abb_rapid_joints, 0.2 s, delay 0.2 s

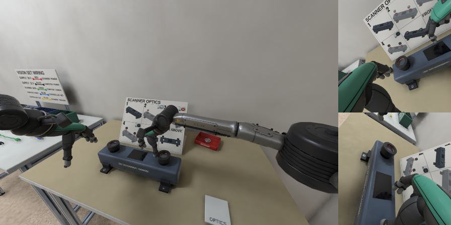R joints 101 10 -92 77 -96 53 -166, 543 143 120, 0 -1 -100, 56 83 -1, 67, tips 18 7 125, 24 90 126, 6 89 126, -10 40 66, -22 39 59. L joints 59 99 -38 127 82 -66 34, 442 355 193, 0 0 -100, -100 0 0, 96, tips 15 12 123, 21 -106 124, 4 -106 125, -13 -107 122, -28 -104 102. Torso joints 230. Base. Camera 159 11 475, 91 10 -40, 10 -100 -1
T_ROB_R: MoveAbsJ [100.7,10.0,-91.9,77.5,-95.8,53.3,-165.7], vmax, fine, tool0;
T_ROB_R: g_MoveTo 67.3;
T_ROB_R: Set_thumb [18.0,7.0,124.8];
T_ROB_R: Set_index [23.6,89.7,125.9];
T_ROB_R: Set_middle [5.9,89.0,125.6];
T_ROB_R: Set_ring [-9.8,40.1,65.8];
T_ROB_R: Set_little [-21.5,38.9,59.5];
T_ROB_L: MoveAbsJ [59.0,98.7,-38.0,126.7,82.3,-65.8,34.4], vmax, fine, tool0;
T_ROB_L: g_MoveTo 96.0;
T_ROB_L: Set_thumb [15.1,12.0,123.1];
T_ROB_L: Set_index [21.1,-105.7,124.2];
T_ROB_L: Set_middle [4.0,-106.2,125.3];
T_ROB_L: Set_ring [-12.5,-106.9,121.5];
T_ROB_L: Set_little [-28.1,-104.4,102.2];
Set_torso [229.6];
Set_base [0.0,0.0,0.0];

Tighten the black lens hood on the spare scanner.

T_ROB_R: MoveAbsJ [102.0,16.5,-93.1,91.0,-99.8,53.2,-157.4], vmax, fine, tool0;
T_ROB_R: g_MoveTo 69.2;
T_ROB_R: Set_thumb [14.8,5.5,124.6];
T_ROB_R: Set_index [23.6,89.9,125.9];
T_ROB_R: Set_ring [-9.9,40.2,65.9];
T_ROB_R: Set_little [-21.3,38.9,59.5];
T_ROB_L: MoveAbsJ [59.0,98.5,-37.9,126.6,82.2,-66.0,34.5], vmax, fine, tool0;
Set_base [0.3,-0.2,0.0];
